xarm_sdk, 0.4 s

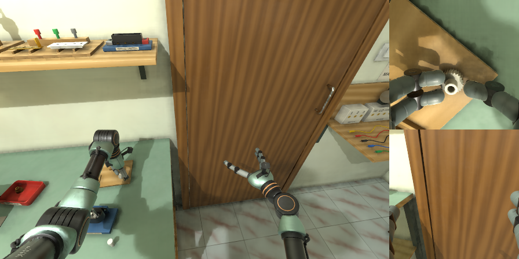R 652 -106 154, 86 50 -7, 50 -86 4, 126, tips 0 -75 146, 12 74 147, -12 74 147. L 582 425 21, 2 3 -100, -59 -81 -4, 19, tips 0 19 130, 12 -17 130, -12 -18 131. Base. Camera 139 14 699, 77 12 -63, 16 -99 0
right.set_servo_cartesian([651.9, -105.7, 154.4, 149.1, -85.1, 61.1])
right.set_gripper_position(850)
right.move_thumb(0.0, -74.9, 145.6)
right.move_index(11.5, 73.6, 146.7)
right.move_middle(-11.5, 73.6, 146.7)
left.set_servo_cartesian([581.8, 424.8, 21.1, -177.8, -0.1, -36.1])
left.set_gripper_position(129)
left.move_thumb(0.0, 18.7, 129.7)
left.move_index(11.5, -17.5, 130.1)
left.move_middle(-11.5, -17.6, 130.5)
base.move(0.0, 0.0, 0.0)

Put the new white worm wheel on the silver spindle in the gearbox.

right.set_servo_cartesian([651.6, -105.6, 154.6, 149.1, -85.2, 61.0])
left.set_servo_cartesian([581.5, 426.4, 20.4, -177.6, -0.2, -36.1])
left.set_gripper_position(133)
left.move_thumb(0.0, 18.1, 129.7)
left.move_index(11.5, -17.8, 130.6)
left.move_middle(-11.5, -17.7, 130.4)
